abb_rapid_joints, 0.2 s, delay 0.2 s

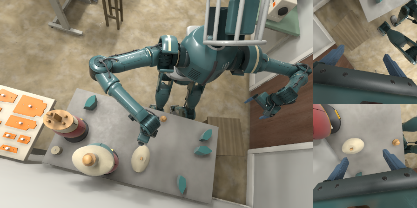R joints 117 65 -112 112 -79 89 -22, 414 -306 1022, 0 -1 -100, -92 40 -1, 93. L joints 67 84 -46 138 104 -106 2, 280 310 1043, 0 0 -100, -80 -59 0, 106. Torso joints 398. Base. Camera 552 -374 1835, -34 15 -93, 3 99 15
T_ROB_R: MoveAbsJ [116.9,64.7,-111.7,111.8,-79.1,88.9,-21.5], vmax, fine, tool0;
T_ROB_R: g_MoveTo 93.1;
T_ROB_L: MoveAbsJ [66.8,83.5,-46.3,138.0,103.9,-105.6,1.8], vmax, fine, tool0;
T_ROB_L: g_MoveTo 106.0;
Set_torso [397.7];
Set_base [0.0,0.0,0.0];

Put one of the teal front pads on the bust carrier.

T_ROB_R: MoveAbsJ [110.6,46.0,-112.1,109.0,-78.8,79.3,-3.0], vmax, fine, tool0;
T_ROB_L: MoveAbsJ [66.7,83.6,-46.3,138.0,103.8,-105.4,1.7], vmax, fine, tool0;
